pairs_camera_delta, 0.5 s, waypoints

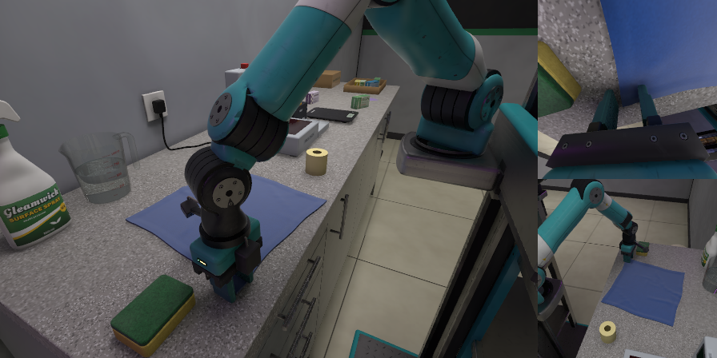R -56 161 444, 4 86 51, 57 -44 69, 33. Camera 1275, -1 -88 -47

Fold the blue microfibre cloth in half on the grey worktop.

position x=+0 y=+0 z=+0 rotation rx=-0.1 ry=+0.0 rz=-0.1 grip=-1
